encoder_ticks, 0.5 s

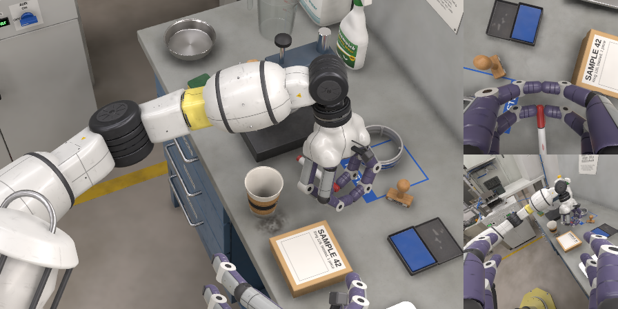R joints 77 33 -21 123 97 -90 129, 535 -99 420, 31 82 -48, 81 -49 -32, 202, tips 29 -117 235, 29 116 235, -29 116 235, -29 -116 235. L joints 86 19 -64 54 -93 96 -141, 926 174 36, 2 -32 -95, -100 -7 0, 0, tips 29 12 209, 29 -8 209, -29 -20 209, -29 19 209. Torso joints 527. Camera 162 -523 1519, 33 51 -80, 84 -54 0
2927,2421,1813,3450,3147,1029,3513,202,29,-117,235,29,116,235,-29,116,235,-29,-116,235,3029,2260,1318,2659,991,3140,440,0,29,12,209,29,-8,209,-29,-20,209,-29,19,209,527

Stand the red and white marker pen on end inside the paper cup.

2927,2421,1813,3450,3147,1029,3513,202,29,-117,235,29,116,235,-29,116,235,-29,-116,235,3052,2252,1320,2642,997,3158,439,0,29,5,205,29,3,203,-29,-8,204,-29,8,204,527
